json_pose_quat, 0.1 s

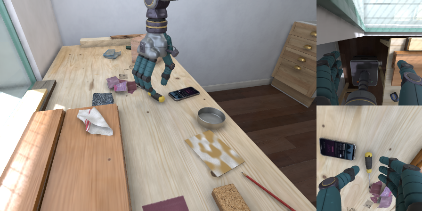R 132 -1051 86, 0 0 -100, 90 44 0, 70, tips 0 -51 232, 37 48 234, 0 48 235, -37 48 234. L 647 -91 237, 0 0 -100, 0 -100 0, 202, tips 0 120 232, 37 -117 234, 0 -117 234, -37 -117 234. Camera 317 -334 480, -22 -79 -58, -97 26 2
{"right": {"position": [0.132, -1.051, 0.086], "rotation": [0.001, -0.529, -0.848, -0.002], "gripper": 0.070, "thumb": [0.000, -0.051, 0.232], "index": [0.037, 0.048, 0.234], "middle": [0.000, 0.048, 0.235], "ring": [-0.037, 0.048, 0.234]}, "left": {"position": [0.647, -0.091, 0.237], "rotation": [0.001, -1.000, 0.000, 0.001], "gripper": 0.202, "thumb": [0.000, 0.120, 0.232], "index": [0.037, -0.117, 0.234], "middle": [0.000, -0.117, 0.234], "ring": [-0.037, -0.117, 0.234]}}

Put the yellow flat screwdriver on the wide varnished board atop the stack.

{"right": {"rotation": [-0.001, -0.530, -0.848, 0.001], "gripper": 0.071}}
